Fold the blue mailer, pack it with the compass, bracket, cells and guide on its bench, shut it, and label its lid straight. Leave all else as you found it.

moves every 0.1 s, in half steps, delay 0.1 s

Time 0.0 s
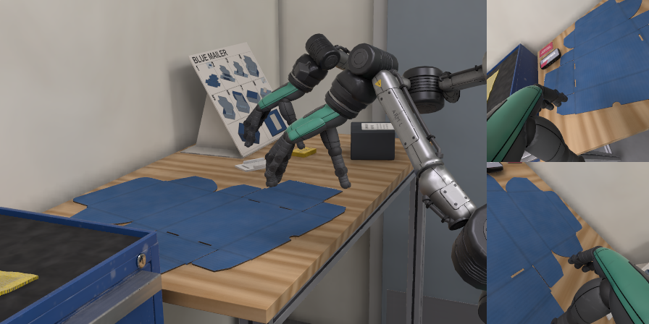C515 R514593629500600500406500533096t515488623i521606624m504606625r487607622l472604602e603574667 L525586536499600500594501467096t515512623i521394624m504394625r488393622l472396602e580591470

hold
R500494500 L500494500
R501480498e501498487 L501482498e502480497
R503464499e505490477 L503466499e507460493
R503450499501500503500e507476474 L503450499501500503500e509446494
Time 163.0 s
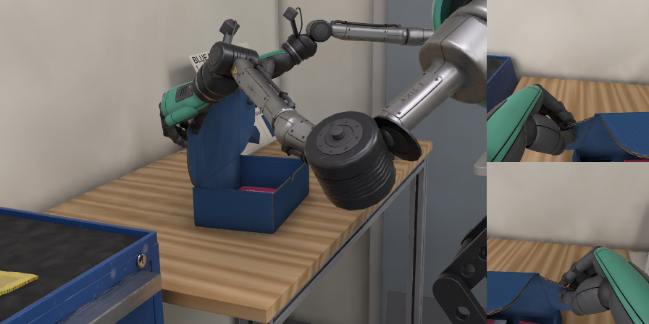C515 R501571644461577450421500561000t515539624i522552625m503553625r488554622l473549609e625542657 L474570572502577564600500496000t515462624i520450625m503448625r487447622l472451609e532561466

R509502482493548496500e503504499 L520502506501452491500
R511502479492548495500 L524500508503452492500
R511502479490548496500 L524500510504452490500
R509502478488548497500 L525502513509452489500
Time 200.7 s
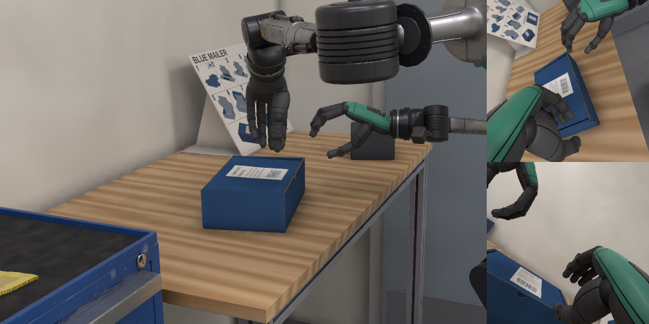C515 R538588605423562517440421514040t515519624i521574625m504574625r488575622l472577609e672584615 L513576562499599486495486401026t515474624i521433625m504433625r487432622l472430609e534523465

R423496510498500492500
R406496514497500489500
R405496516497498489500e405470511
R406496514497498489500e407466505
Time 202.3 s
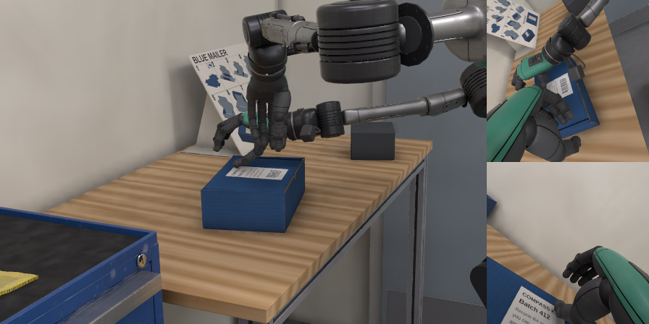C515 R490595612434574514428433516035t515524624i521574625m504574625r488575622l472577609e622564611 L514576561499599486495486401026t515474624i521433625m504433625r487432622l472430609e534522465

Rt500493501
Rt500491501
Rt500489501
Rt500488502
Rt500487502
R499506502t500486502
R502484501t500485502e503488521
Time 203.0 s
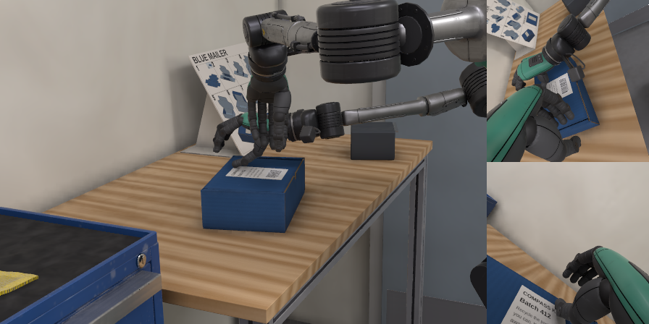C515 R490595612434574514428433516034t515525623i521574625m504574625r488575622l472577609e622563611 L514576561499599486495486401026t515474624i521433625m504433625r487432622l472430609e534522465

R513462499t500485501e513480544
R545450493t500489500
R578452485t500504500
R601468490501500503500t500508500
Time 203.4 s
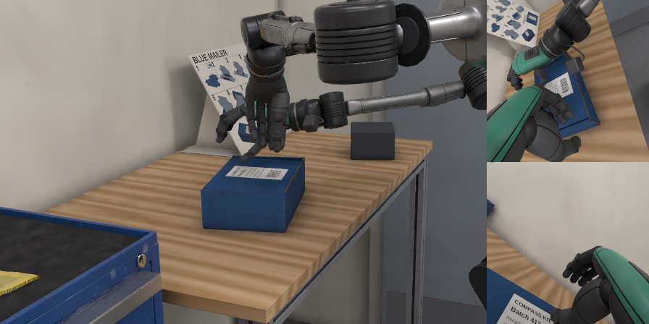C515 R496587611435574515428433517050t515510625i521574625m504574625r488575622l472577609e630562623 L513576562500599486495486401026t515474624i521433625m504433625r487432622l472430609e534522465

R607484499501500506500t500508499
R607494506502498508500
R607494506501498510500t500502500
R609494507502500508500
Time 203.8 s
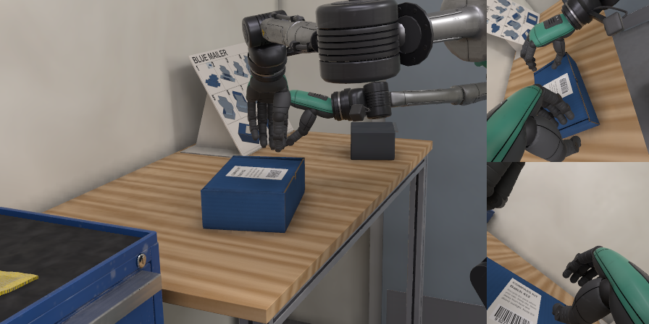C515 R516584611432571515431430516041t515518624i521574625m504574625r488575622l472577609e645566631 L514576562500599486495486401026t515474624i521433625m504433625r487432622l472430609e534522465

R598492505502500508500
R559494504
R521500501
hold
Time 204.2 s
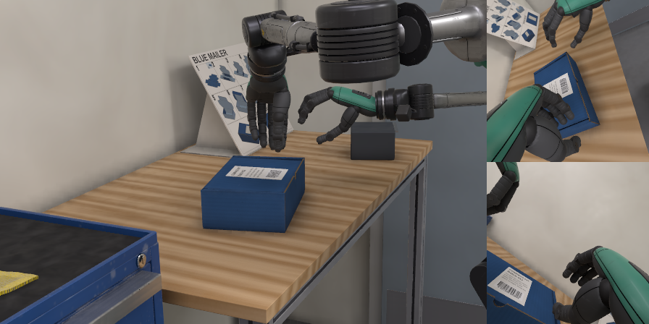C515 R535582613428567516435426515040t515519625i521574625m504574625r488575622l472577609e664568635 L514576562499599486495486401026t515474624i521433625m504433625r487432622l472430609e534522465

hold
hold
hold
hold
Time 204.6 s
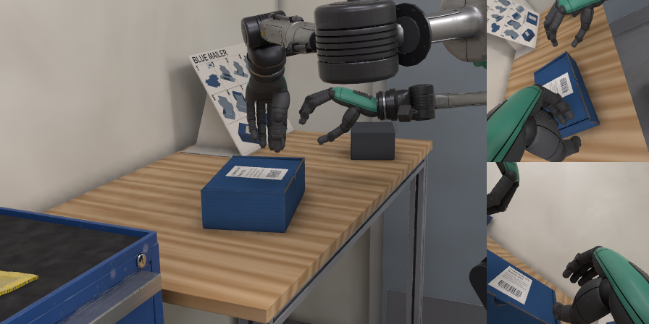C515 R535582613428567516434426515040t515519625i521574625m504574625r488575622l472577609e664568635 L513576562500599486495486401026t515474624i521433625m504433625r487432622l472430609e534522465

R500498500
hold
hold
hold
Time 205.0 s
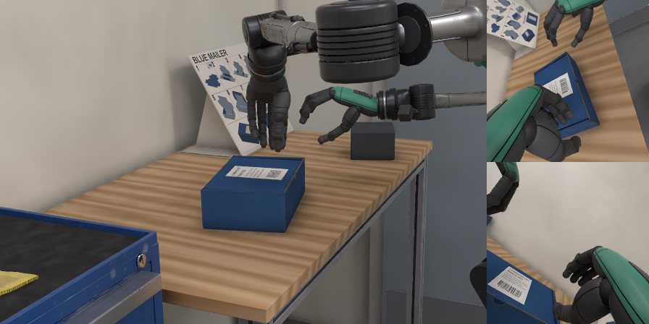C515 R535582613428567516434426515040t515519625i521574625m504574625r488575622l472577609e664568636 L513576562499599486495486401026t515474624i521433625m504433625r487432622l472430609e534522465

hold
hold
hold
hold
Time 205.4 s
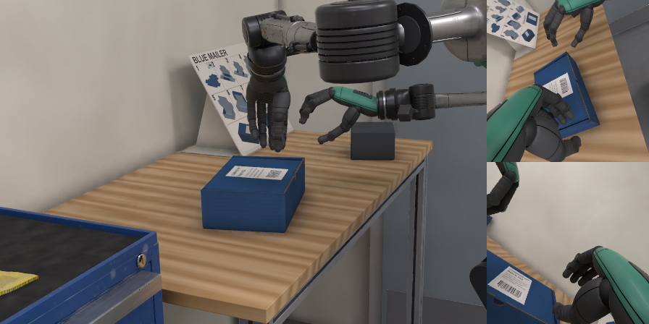C515 R535582613428567516434426515040t515519625i521574625m504574625r488575622l472577609e664568636 L513576562499599486495486401026t515474624i521433625m504433625r487432622l472430609e534522465

hold
hold
hold
hold
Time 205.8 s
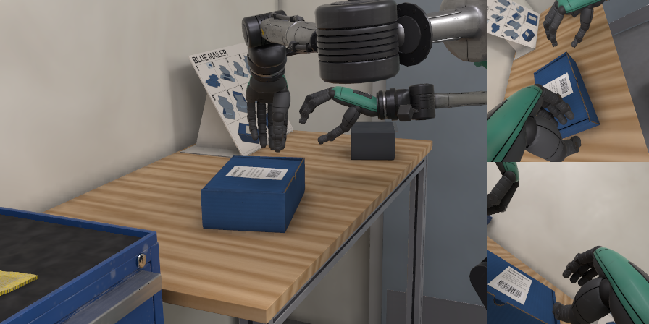C515 R535582613428567516434426515040t515519625i521574625m504574625r488575622l472577609e664568636 L513576562499599486495486401026t515474624i521433625m504433625r487432622l472430609e534522465

done
